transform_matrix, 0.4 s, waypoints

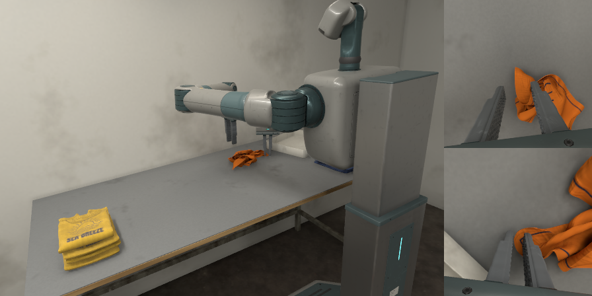R 706 -145 13, 1 3 -100, 57 82 3, 16. L 660 111 163, 0 0 -100, 100 0 0, 42. Base. Camera -636 835 665, 84 -43 -34, -48 -87 -8
right matrix: -0.821 0.570 0.015 0.706 0.570 0.821 0.028 -0.145 0.004 0.032 -0.999 0.013; gripper: 0.016
left matrix: 0.002 1.000 0.002 0.660 1.000 -0.002 0.000 0.111 0.000 0.002 -1.000 0.163; gripper: 0.042
base: 0.000 0.000 0.000

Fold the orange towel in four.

right matrix: -0.821 0.570 0.015 0.711 0.571 0.821 0.029 -0.139 0.005 0.032 -0.999 0.012; gripper: 0.006
left matrix: 0.002 1.000 0.001 0.660 1.000 -0.002 0.000 0.111 0.000 0.001 -1.000 0.162
